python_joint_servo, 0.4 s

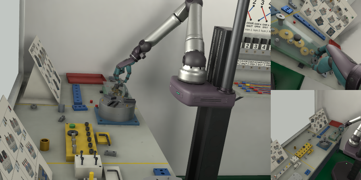R joints 101 40 52 122 2 10 -60, 355 -277 70, -1 1 -100, 100 -6 -1, 21, tips 14 29 124, 24 65 125, 6 65 124, -10 43 56, -22 42 51. Torso joints 705. Base. Camera 806 1627 631, -26 -92 -30, -97 23 11
arm.servo_j([1.759, 0.698, 0.905, 2.130, 0.027, 0.173, -1.046])
arm.gripper.move(0.021)
arm.move_thumb(0.014, 0.029, 0.124)
arm.move_index(0.024, 0.065, 0.125)
arm.move_middle(0.006, 0.065, 0.124)
arm.move_ring(-0.010, 0.043, 0.056)
arm.move_little(-0.022, 0.042, 0.051)
torso.move(0.705)
base.move(0.000, 0.000, 0.000)

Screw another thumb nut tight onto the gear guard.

arm.servo_j([1.216, 0.442, 0.457, 2.276, 0.608, -0.215, -0.756])
arm.gripper.move(0.006)
arm.move_thumb(0.018, 0.049, 0.118)
arm.move_index(0.022, 0.056, 0.122)
arm.move_middle(0.006, 0.058, 0.122)
arm.move_little(-0.021, 0.042, 0.051)
